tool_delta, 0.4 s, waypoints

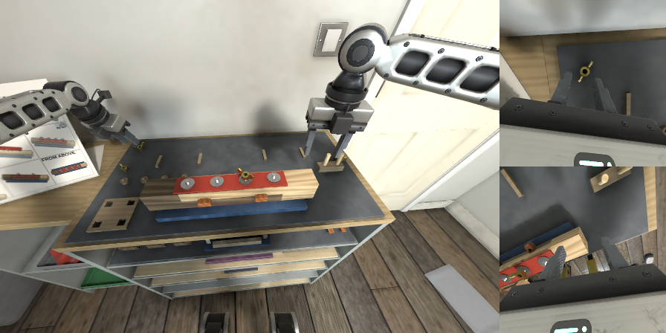R 179 264 319, 0 100 0, 99 0 -12, 62. L -435 360 493, 8 93 37, 98 0 -21, 38. Base. Head 0 45. Camera 423, 0 71 71, 100 0 0

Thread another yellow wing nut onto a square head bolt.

R500500500 L501504538500501500500 B500500500
